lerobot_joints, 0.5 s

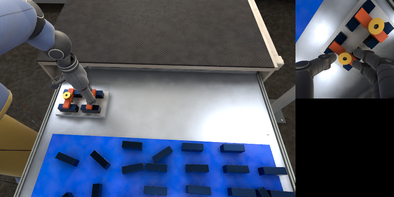R joints 122 0 -107 115 -60 21 70, 528 204 84, 1 1 -100, -72 69 0, 38, tips 0 -31 177, 15 29 178, -15 29 178. Torso joints 624. Base. Camera 848 -98 670, -12 49 -86, 98 20 -3
{"j1.pos": 122.1, "j2.pos": -0.4, "j3.pos": -107.5, "j4.pos": 115.1, "j5.pos": -60.3, "j6.pos": 21.1, "j7.pos": 70.3, "grip.pos": 25, "thumb_x.pos": 0.0, "thumb_y.pos": -30.9, "thumb_z.pos": 176.6, "index_x.pos": 15.2, "index_y.pos": 29.2, "index_z.pos": 178.0, "middle_x.pos": -15.2, "middle_y.pos": 29.3, "middle_z.pos": 177.7, "t1.pos": 624.0, "forward.pos": 0.0, "left.pos": 0.0, "turn_left.pos": 0.0}

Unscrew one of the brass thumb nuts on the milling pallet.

{"j1.pos": 118.1, "j2.pos": 0.6, "j3.pos": -103.3, "j4.pos": 114.7, "j5.pos": -66.3, "j6.pos": 19.4, "j7.pos": 125.4, "grip.pos": 19, "thumb_x.pos": 0.0, "thumb_y.pos": -24.4, "thumb_z.pos": 176.6, "index_x.pos": 15.2, "index_y.pos": 24.7, "index_z.pos": 178.0, "middle_x.pos": -15.2, "middle_y.pos": 25.8, "middle_z.pos": 177.7, "t1.pos": 623.5, "forward.pos": 0.2, "left.pos": 0.1, "turn_left.pos": 0.0}
